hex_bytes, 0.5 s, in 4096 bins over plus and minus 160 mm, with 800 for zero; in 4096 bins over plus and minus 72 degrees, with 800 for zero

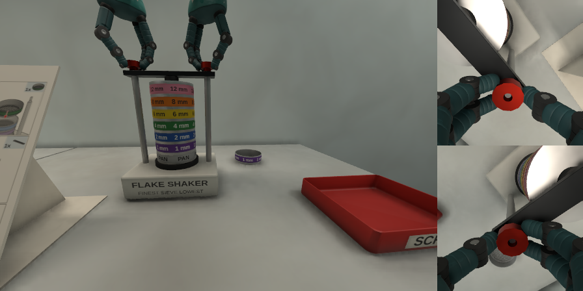R -25 -100 380, 0 100 0, -86 0 51, 20, tips 0 -19 145, 12 19 146, -12 19 146. L -196 -101 368, 2 100 2, -61 3 -79, 20, tips 0 19 145, 12 -18 147, -12 -18 147. Base. Head -16 14. Camera 200, 0 25 97, 100 0 0

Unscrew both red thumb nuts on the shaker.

7E680F7F18018031ADF528008008008008008008008008008127ED7FE8067FE1B0F67800800800800800800800800800800800800800800
